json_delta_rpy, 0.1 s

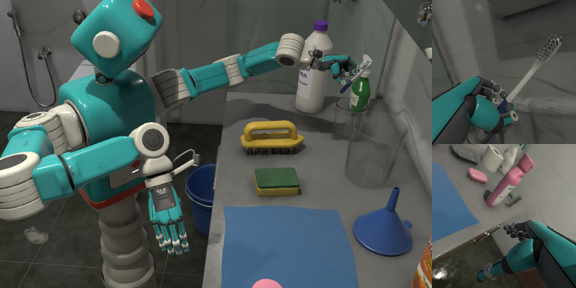R 369 -56 113, 9 14 -99, 89 -46 1, 63, tips 10 -8 81, 14 69 82, 3 70 83, -8 70 80, -19 69 68. L 320 480 204, 79 7 -61, -16 -93 -32, 3, tips 11 -21 72, 12 -38 73, 4 -29 43, -6 -26 39, -14 -27 35. Camera 789 -336 654, -62 53 -58, 65 76 1

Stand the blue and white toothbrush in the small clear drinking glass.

{"left": {"position": {"x": -2.8, "y": 15.4, "z": -0.2}, "rotation": {"roll": -2.1, "pitch": -1.9, "yaw": 2.5}, "grip": 0.00}}
